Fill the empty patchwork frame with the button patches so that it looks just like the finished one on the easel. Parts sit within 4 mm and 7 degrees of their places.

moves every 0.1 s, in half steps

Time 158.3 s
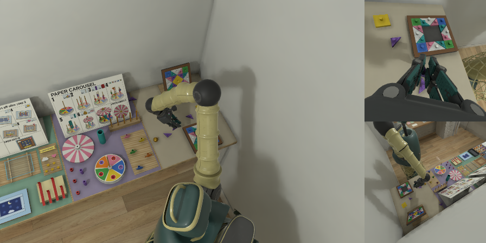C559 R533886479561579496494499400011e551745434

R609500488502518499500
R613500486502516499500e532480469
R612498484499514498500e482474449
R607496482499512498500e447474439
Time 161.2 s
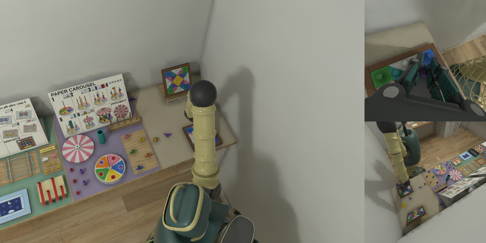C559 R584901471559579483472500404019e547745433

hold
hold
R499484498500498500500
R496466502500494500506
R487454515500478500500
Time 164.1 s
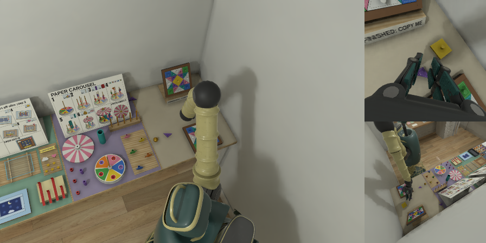C559 R555900511521579558594500466025e550744431

R498516501e502510519
R500514500e493508512
Re485506505
R499504498e483504501
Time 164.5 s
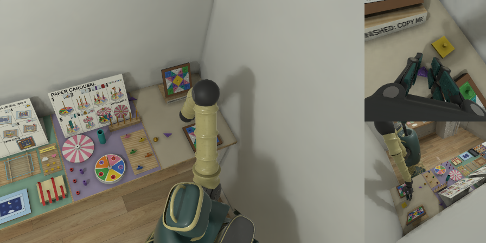C559 R555903511521579558594500466025e549745434

R500502500e489502501
Re496500500
hold
R499498498500498500475
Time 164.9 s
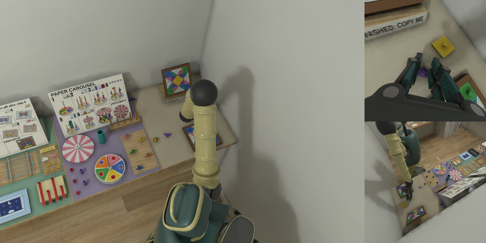C559 R555903511521579557594500466025e548746434

hold
hold
hold
hold
hold
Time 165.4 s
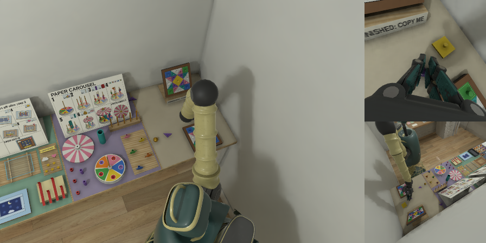C559 R555903511520579558594500467011e548746434

R500486500
R501472502502494499500
R500464496502478499500
R500468491500464500500e592476474
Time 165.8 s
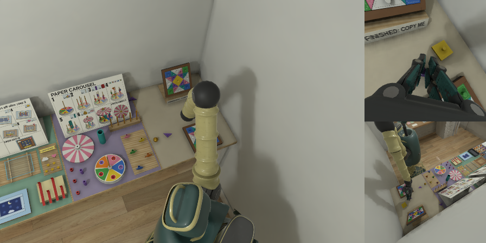C559 R555898511517579559597499474011e552742430

R503476492500464500500e587482478
R500484491500470500500e565488482
R500486491500472500500e535490481
R502486490500474500500e508490479
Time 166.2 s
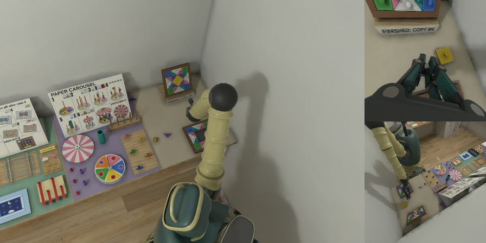C559 R555894509501579562600500499011e566739425

R503488488500474500500e494490478
R502490486500474500500e491492482
R502492486500474500500e493492486
R504492485500474500500e492494488
